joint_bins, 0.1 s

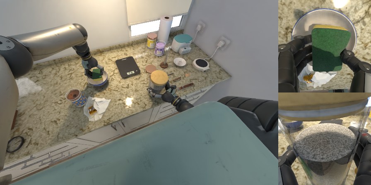R joints -52 37 3 131 6 7 116, 418 -259 118, 94 34 -9, 34 -94 0, 89, tips 0 -53 145, 23 53 147, 0 54 147, -23 55 147. L joints 99 -1 -129 48 -65 32 -137, 678 83 95, 0 0 -100, -18 -98 0, 48, tips 0 37 145, 23 -29 147, 0 -29 147, -23 -29 147. Torso joints 842. Camera 118 -27 642, 47 -19 -86, -37 -93 0

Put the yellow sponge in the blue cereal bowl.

128 128 128 128 128 128 128 150 128 128 128 128 128 128 128 128 128 128 128 128 125 127 127 126 130 128 128 67 128 128 128 128 128 128 128 128 128 128 128 128 128
